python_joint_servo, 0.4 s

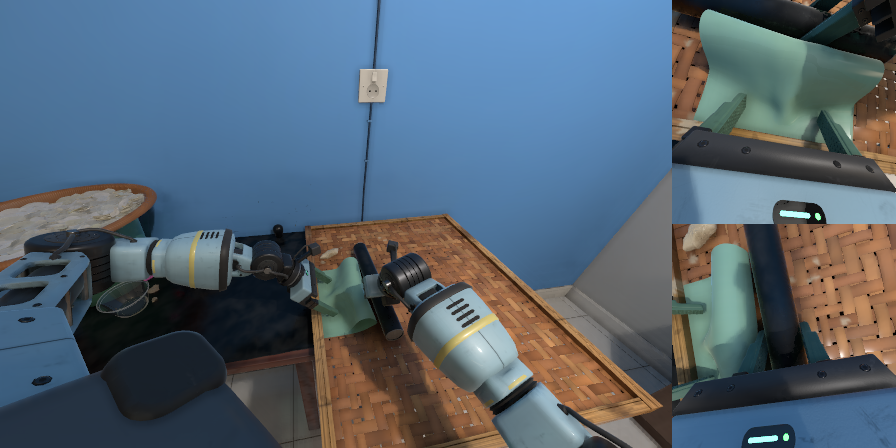R joints 93 -16 -69 52 -137 63 18, 602 203 44, 37 39 -84, 71 -71 -1, 44. L joints 81 74 -73 111 -99 32 -12, 520 304 35, 49 -48 -73, -70 -71 0, 100. Torso joints 357. Camera 202 52 538, 68 49 -55, 59 -81 0
right.servo_j([1.631, -0.271, -1.203, 0.908, -2.389, 1.093, 0.320])
right.gripper.move(0.044)
left.servo_j([1.408, 1.286, -1.266, 1.937, -1.732, 0.550, -0.214])
left.gripper.move(0.100)
torso.move(0.357)

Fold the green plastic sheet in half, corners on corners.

right.servo_j([1.635, -0.263, -1.197, 0.900, -2.379, 1.087, 0.303])
right.gripper.move(0.034)
left.servo_j([1.400, 1.273, -1.274, 1.924, -1.750, 0.549, -0.209])
